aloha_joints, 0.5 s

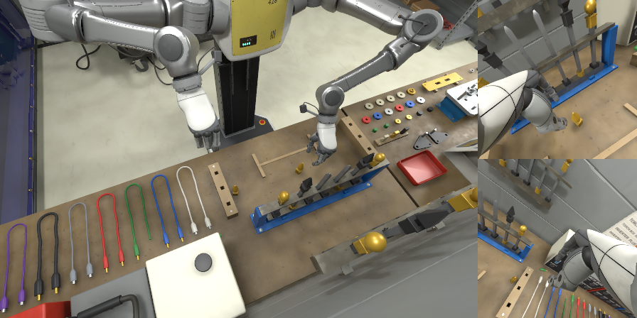R joints 95 99 -81 139 76 -67 69, 537 -331 1203, 0 0 -100, 100 -1 0, 20, tips 14 25 134, 16 77 135, 7 47 80, -11 43 71. L joints 79 48 -102 123 26 -59 114, 581 31 935, -2 -20 -98, -99 12 0, 25, tips 14 -22 134, 16 -80 135, 7 -47 80, -11 -43 71. Torso joints 764. Base. Camera 879 -390 1727, -44 18 -88, 38 92 0
[1.374, 0.841, -1.779, 2.149, 0.460, -1.038, 1.989, 0.24, 0.014, -0.022, 0.134, 0.016, -0.080, 0.135, 0.007, -0.047, 0.080, -0.011, -0.043, 0.071, 1.666, 1.722, -1.420, 2.428, 1.319, -1.169, 1.197, 0.19, 0.014, 0.025, 0.134, 0.016, 0.077, 0.135, 0.007, 0.047, 0.080, -0.011, 0.043, 0.071, 0.764, 0.000, 0.000, 0.000]

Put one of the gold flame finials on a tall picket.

[1.328, 0.801, -1.791, 2.112, 0.396, -1.034, 2.010, 0.24, 0.014, -0.022, 0.134, 0.016, -0.080, 0.135, 0.007, -0.047, 0.080, -0.011, -0.043, 0.071, 1.667, 1.722, -1.420, 2.428, 1.321, -1.169, 1.196, 0.19, 0.015, 0.025, 0.134, 0.016, 0.076, 0.135, 0.007, 0.046, 0.080, -0.011, 0.043, 0.071, 0.763, 0.000, 0.000, 0.000]
